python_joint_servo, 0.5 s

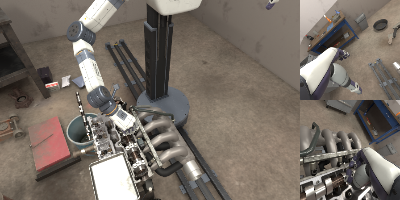R joints -6 53 -9 81 88 -49 -61, 435 -440 738, 0 0 -100, 75 67 0, 1, tips 19 34 106, 18 57 108, 7 43 74, -9 40 65, -21 39 59. L joints 88 3 -49 77 40 -110 50, 624 -12 1259, 0 0 -100, -100 0 0, 96, tips 15 12 123, 21 -106 124, 4 -106 125, -13 -107 122, -28 -104 102. Torso joints 751. Base. Camera 920 -563 1474, -61 29 -74, 44 90 -1
right.servo_j([-0.105, 0.927, -0.153, 1.418, 1.534, -0.848, -1.067])
right.gripper.move(0.001)
right.move_thumb(0.019, 0.034, 0.106)
right.move_index(0.018, 0.057, 0.108)
right.move_middle(0.007, 0.043, 0.074)
right.move_ring(-0.009, 0.040, 0.065)
right.move_little(-0.021, 0.039, 0.059)
left.servo_j([1.541, 0.053, -0.851, 1.342, 0.702, -1.913, 0.869])
left.gripper.move(0.096)
left.move_thumb(0.015, 0.012, 0.123)
left.move_index(0.021, -0.106, 0.124)
left.move_middle(0.004, -0.106, 0.125)
left.move_ring(-0.013, -0.107, 0.122)
left.move_little(-0.028, -0.104, 0.102)
torso.move(0.751)
base.move(0.000, 0.000, 0.000)

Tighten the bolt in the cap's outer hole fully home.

right.servo_j([-0.242, 0.811, 0.013, 1.572, 1.102, -0.742, -0.477])
right.gripper.move(0.000)
right.move_thumb(0.018, 0.041, 0.103)
right.move_index(0.020, 0.050, 0.104)
right.move_middle(0.007, 0.043, 0.072)
right.move_ring(-0.010, 0.040, 0.063)
right.move_little(-0.021, 0.039, 0.057)
